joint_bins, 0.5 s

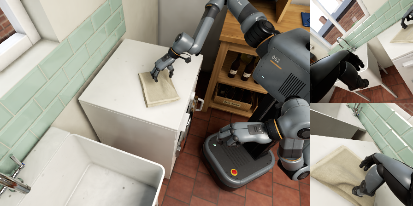R joints 101 115 -124 136 49 -44 68, 488 -373 70, -2 0 -100, 99 -17 -2, 65, tips 16 6 123, 27 88 124, 6 88 124, -13 40 67. L joints 24 14 -9 144 28 -108 12, 478 121 203, 22 -13 -97, -84 48 -26, 38, tips 17 -19 124, 26 -74 125, 6 -74 125, -13 -40 67. Torso joints 598. Camera 832 294 825, -24 -56 -80, -91 42 -2

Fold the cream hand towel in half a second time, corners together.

112 114 119 118 97 144 155 173 128 128 128 128 128 128 128 128 128 128 128 128 128 128 128 128 128 128 128 100 128 128 128 128 128 128 128 128 128 128 128 128 128
